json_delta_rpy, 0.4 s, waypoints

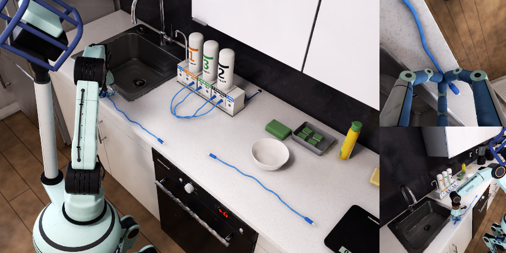R 266 466 921, -1 6 -100, -63 77 6, 4, tips 0 -9 133, 10 5 134, -8 4 134. Base. Camera -201 -886 2080, 41 58 -71, 81 -58 0

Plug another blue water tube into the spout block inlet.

{"arm": {"position": {"x": 4.6, "y": 0.1, "z": 10.7}, "grip": 0.00, "thumb": {"thumb_x": 0.0, "thumb_y": 4.4, "thumb_z": -2.9}, "index": {"index_x": -8.2, "index_y": -3.9, "index_z": -5.4}, "middle": {"middle_x": 7.3, "middle_y": -2.6, "middle_z": -4.9}}, "base": {"forward": 0.1, "left": 0.0, "turn_left": 0.0}}
